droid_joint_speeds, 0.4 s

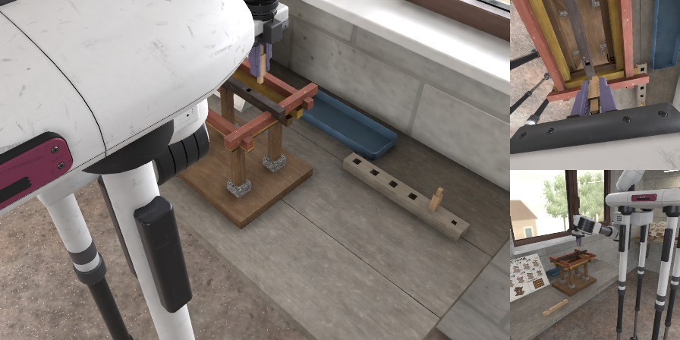R joints -91 107 77 129 68 89 50, 568 138 345, 0 0 -100, 100 0 0, 15. Torso joints 686. Base. Camera -30 -476 925, 48 51 -72, 72 -69 -1

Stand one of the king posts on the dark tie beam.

[-0.16, -0.09, 0.08, 0.06, 0.12, -0.03, 0.12, 1.00, 0.000, 0.000, 0.000, 0.000]
